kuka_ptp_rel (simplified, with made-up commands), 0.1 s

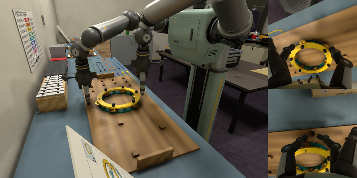R joints 100 -15 -140 33 -68 48 -122, 683 -24 868, -1 -3 -100, -9 -100 4, 25, tips 0 -23 145, 23 103 129, 0 21 147, -23 102 129. L joints 120 24 -114 121 -65 18 67, 429 76 922, -2 -3 -100, 47 88 -3, 100, tips 0 60 145, 23 -103 129, 0 -58 147, -23 -102 129. Torso joints 660. Base. Camera 769 685 1239, -39 -81 -43, -90 44 0

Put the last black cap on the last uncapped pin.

R: PTP_REL {A1 -0.05, A2 0.03, A3 0.01, A4 0.00, A5 0.03, A6 -0.06, A7 0.00}
R: GRIP(26.2)
L: GRIP(100.6)
